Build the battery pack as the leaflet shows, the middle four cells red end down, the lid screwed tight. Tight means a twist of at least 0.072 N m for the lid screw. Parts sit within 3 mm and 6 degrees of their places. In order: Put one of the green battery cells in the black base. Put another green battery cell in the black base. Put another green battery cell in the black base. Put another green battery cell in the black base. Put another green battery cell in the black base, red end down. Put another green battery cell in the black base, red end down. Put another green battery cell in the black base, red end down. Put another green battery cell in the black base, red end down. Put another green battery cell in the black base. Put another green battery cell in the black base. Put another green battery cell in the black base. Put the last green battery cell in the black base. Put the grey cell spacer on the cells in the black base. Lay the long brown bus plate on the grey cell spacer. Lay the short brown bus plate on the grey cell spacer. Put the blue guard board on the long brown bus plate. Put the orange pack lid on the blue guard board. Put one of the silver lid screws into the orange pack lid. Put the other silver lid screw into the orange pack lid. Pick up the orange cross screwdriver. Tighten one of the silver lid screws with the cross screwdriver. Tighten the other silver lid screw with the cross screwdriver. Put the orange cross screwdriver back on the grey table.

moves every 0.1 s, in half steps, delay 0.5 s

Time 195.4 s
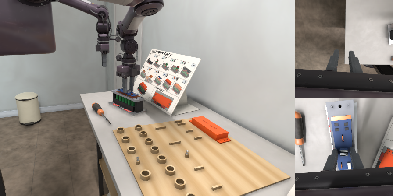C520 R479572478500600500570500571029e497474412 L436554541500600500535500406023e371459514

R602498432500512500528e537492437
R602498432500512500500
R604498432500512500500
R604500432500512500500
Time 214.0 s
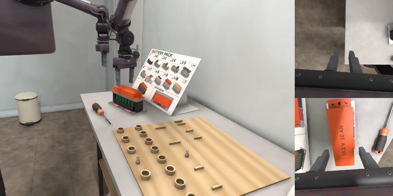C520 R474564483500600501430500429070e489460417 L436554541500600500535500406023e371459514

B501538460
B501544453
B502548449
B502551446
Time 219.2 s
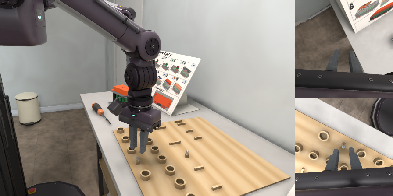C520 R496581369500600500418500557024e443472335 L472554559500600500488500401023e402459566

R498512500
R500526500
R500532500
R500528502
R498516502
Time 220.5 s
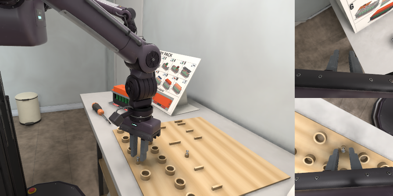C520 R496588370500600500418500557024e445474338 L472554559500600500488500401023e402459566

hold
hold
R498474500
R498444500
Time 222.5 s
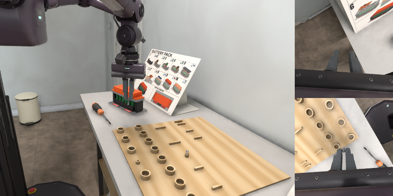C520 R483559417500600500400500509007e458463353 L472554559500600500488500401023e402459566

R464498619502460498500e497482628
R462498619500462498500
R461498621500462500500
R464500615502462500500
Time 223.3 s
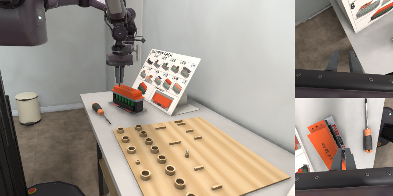C520 R468559472500600499413500450007e467460405 L471554560500600500488500401023e402459566

R500526496
R501508494
R498500496
hold
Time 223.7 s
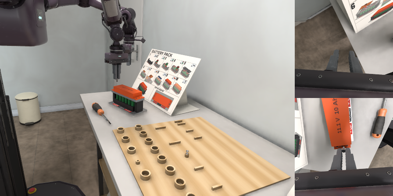C520 R462561494499600499429499430007e461462426 L471554560500600500488500401023e402459566

hold
hold
R499498494
hold
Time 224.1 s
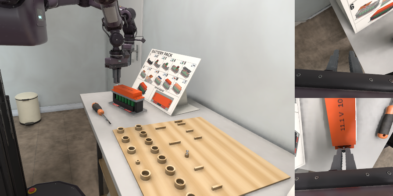C520 R462567496500600500430500429007e461466428 L472554559500600500488500401023e402459566

hold
hold
hold
R498500498
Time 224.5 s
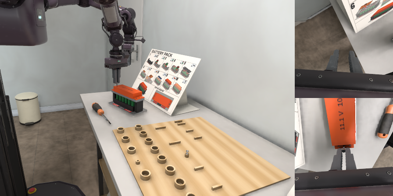C520 R461567496500600500430500429007e461467428 L471554560500600500488500401023e402459566

R496504498
R496508500
R496510500
R498510498
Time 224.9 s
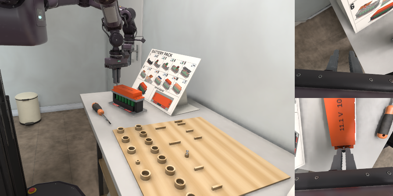C520 R461567496500600500430500429007e461466428 L472554560500600500488500401023e402459566

R498508498
R498506498
R498506496
R498504496
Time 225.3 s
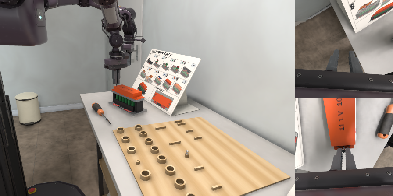C520 R461568496500600500430500429007e461467428 L472554560500600500488500401023e402459566

R498504496
R498504496
R498506498
R498506498
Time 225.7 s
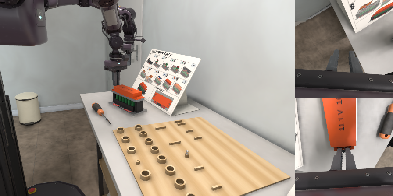C520 R461571496500600500430500429007e460468429 L472554560500600500488500401023e402459566

R498508498
R498506498
hold
R498500498
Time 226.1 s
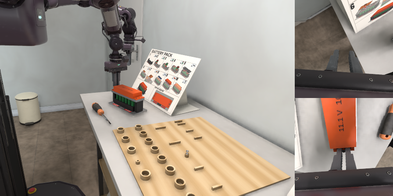C520 R461572496500600500430500429007e460469429 L472554560500600500488500401023e402459566

hold
hold
R498500498500500500510
R498500498500500500509
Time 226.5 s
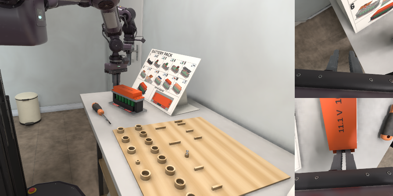C520 R461574496500600500430500429007e460470429 L472554560500600500488500401023e402459566

hold
hold
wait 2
R498492498
R498472496
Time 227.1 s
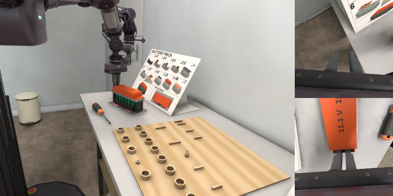C520 R461574496500600500430500429007e460470429 L472554560500600500488500401023e402459566

R503454490500504500508
R518456466500520500500
R537468437500536500500
R553484413500550500500
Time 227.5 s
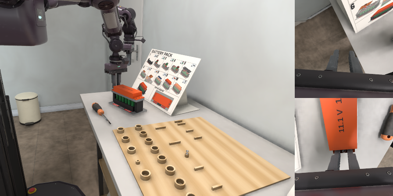C520 R461574496500600500430500429016e460471430 L472554560500600500488500401023e402459566

R565494398500560500500
R567500392500564500500
R565500394500564500500
R563500396500564500500
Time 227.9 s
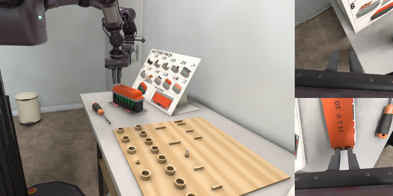C520 R463566493500600500425500434020e462466425 L471554560500600500488500401023e402459566

R563498396500564500500
R565498394500562500500
R567500394500562500500
R567500392500564500500
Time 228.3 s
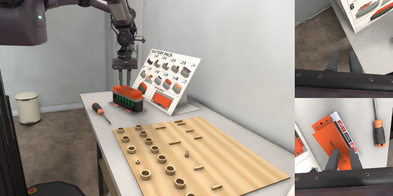C520 R476564472500600500404500471024e468466404 L472554559500600500488500401023e402459566

R565498394500564500500
R565498396500564500500
R565498396500564500500e488500461
R565498396498562500500
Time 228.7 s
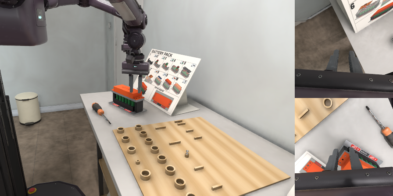C520 R490564450500600500402500520024e469468384 L471554560500600500488500401023e402459566

R565498394498562500500
R565500396500564500500
R565500398500564498500
R563500398498564498500
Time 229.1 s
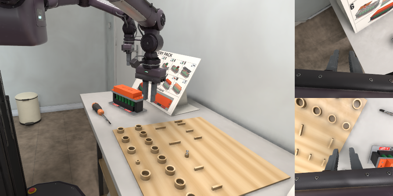C520 R505564426500600500423500564024e465469369 L472554560500600500488500401023e402459566

R558504405500560500500
R546516428500546498500
R529530451498530498500
R515544475498514500500
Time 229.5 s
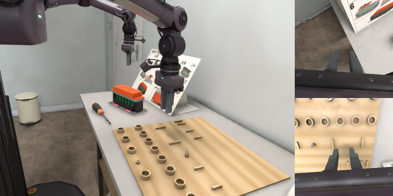C520 R520565403499600500463499593024e463470362 L472554559500600500488500401023e402458566

R503554490
R498552498
R496542500500500498500
R494522499
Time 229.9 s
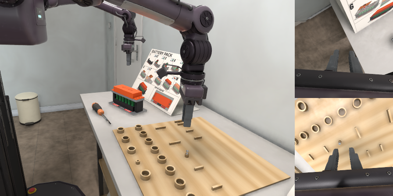C520 R533567382500600501506499600024e464474365 L472554559500600500488500401023e402458566

hold
hold
hold
hold
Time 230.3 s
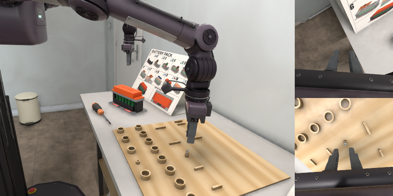C520 R535578379499600500512500599024e466481372 L472554559500600500488500401023e402458566

hold
R494498501
R492498503
hold
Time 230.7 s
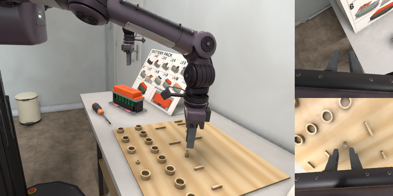C520 R535581379500600500512500599024e466483372 L472554559500600500488500401023e402458566

hold
R494512501
R496526502
R496532502
R498526502
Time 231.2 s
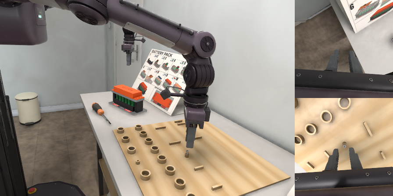C520 R535581379500600500512500599024e466483372 L472554559500600500488500401023e402458566

R496514502
hold
hold
R492496497500500500476
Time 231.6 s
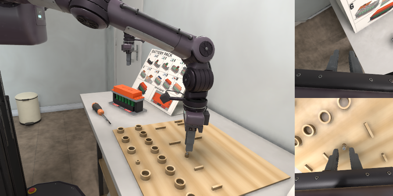C520 R535585380500600500512500599024e466485374 L472554559500600500488500401023e402458566

hold
hold
R492498501
hold
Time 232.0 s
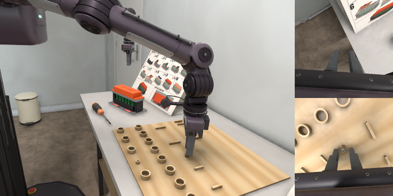C520 R536588380500600500512500599024e466488379 L472554559500600500488500401023e402458566

hold
hold
hold
hold
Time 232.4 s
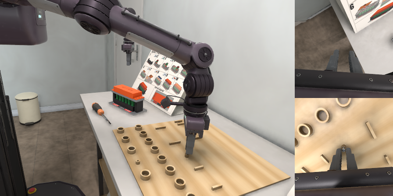C520 R536588380500600500512500599008e466488379 L472554559500600500488500401023e402458566

hold
R490498499
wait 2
R490476499
R490448499
R492416499
R490396503
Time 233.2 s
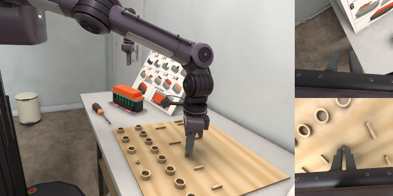C520 R536588380500600500512500599008e466488379 L472554559500600500488500401023e402458566

R482392520500504500500
R471406545500510500500e492440479
R456444576500518500500e498452496
R444482599500522502500e503470510 Le511500495
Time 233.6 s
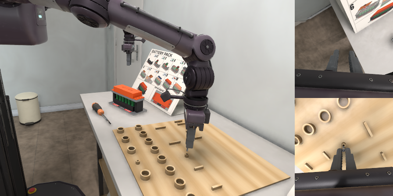C520 R535581380500600500512500599008e466484374 L472554559500600500488500401023e402458566

R438500610500524502500e508488521
R438500610500524500500e511490533
R442494611502524500500e514488542
R441498606502526500500e515488550
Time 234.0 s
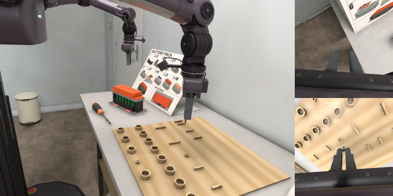C520 R531559387501600500518500598008e463471363 L472554559500600500488500401023e402458566

R439500606500526500500e516496558
R441498606500524500500e515498564
R441500608502524500500e514496574
R443498609502524500500e512500580
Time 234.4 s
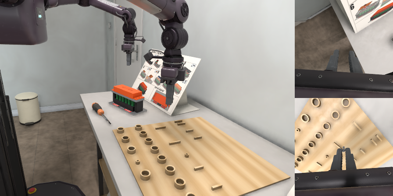C520 R519559411500600500535500594008e464466365 L472554560500600500488500401023e402458566

R441498606500524500500e507500583
R444502599500524500500e502494583
R453510582502520500500
R466522561502514500500
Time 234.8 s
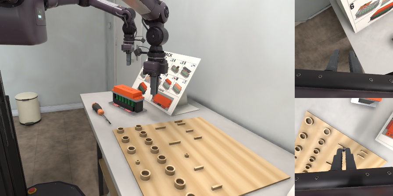C520 R507559435500600500552500585008e467464376 L472554560500600500488500401023e402458566

R481534530500508500500
R493538507
R498524496
hold
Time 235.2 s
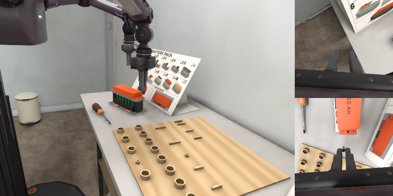C520 R495559459500600500566500575008e469462393 L472554560500600500488500401023e402458566

hold
hold
hold
R498500498
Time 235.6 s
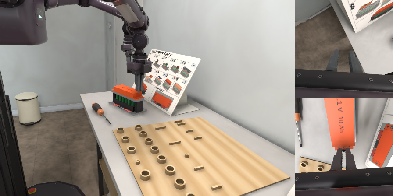C520 R492567465500600499570501571008e469467401 L472554560500600500488500401023e402458566

R500500496
R503502494
R504500496
hold
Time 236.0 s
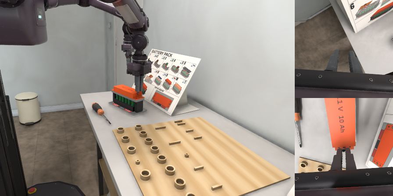C520 R492567465500600500570500571008e469468401 L471554560500600500488500401023e402458566

R498498498
hold
hold
R499502494
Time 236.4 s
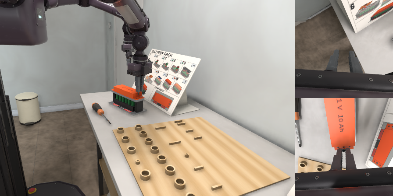C520 R493567465500600500570500571008e469468401 L472554560500600500488500401023e402458566

R499506492
R499508492
R498508496
R498508498
R498508498
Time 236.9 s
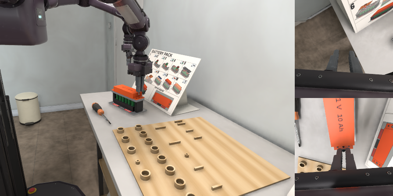C520 R493567465500600500570500571008e469468401 L472554560500600500488500401023e402458566

R498508496
R498506496
R498504496
R498502498
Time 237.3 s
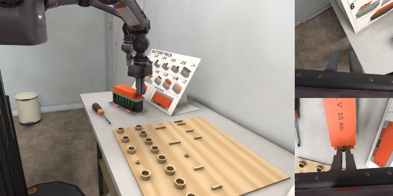C520 R493569464500600500570500571008e469469401 L472554560500600500488500401023e402458566

R498504498
R498506498
R498508496
R498508496
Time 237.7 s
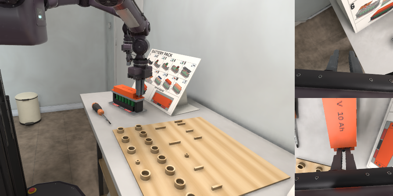C520 R493571464500600500570500571008e469470401 L472554560500600500488500401023e402458566

R498506498
R498502498
hold
hold
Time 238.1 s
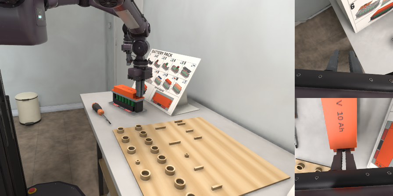C520 R493572464500600500570500571008e469471401 L472554560500600500488500401023e402458566

R498502498502500500510
R498502498502500500508
hold
hold
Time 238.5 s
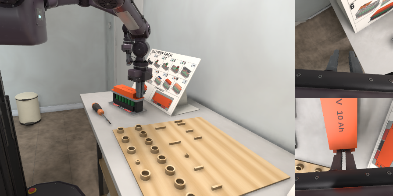C520 R493573464500600500570500571008e469471401 L472554560500600500488500401023e402458566

hold
hold
R498488496
R496464496
R480452496500502500535
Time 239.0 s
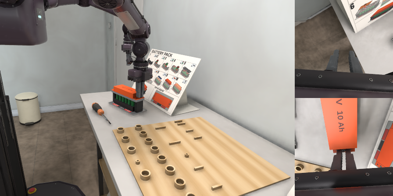C520 R493573464500600500570500571008e469472401 L471554560500600500488500401023e402458566

R442458496502508500500e500480482
R406474494502512502500e503488472
R382488492504514504500e500504476
R372498491504516504500e502510480
